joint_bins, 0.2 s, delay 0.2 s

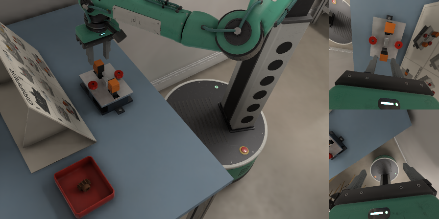R joints 19 7 -33 104 18 -116 38, 495 -81 217, 0 0 -100, 0 -100 0, 110. L joints 40 26 -57 78 46 -85 -28, 605 183 125, 0 1 -100, 93 36 1, 40. Torso joints 945. Base. Camera 692 951 889, -24 -57 -79, -96 24 12

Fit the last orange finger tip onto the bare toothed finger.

128 128 128 128 128 128 128 255 135 133 128 140 135 117 134 212 128 128 128 128
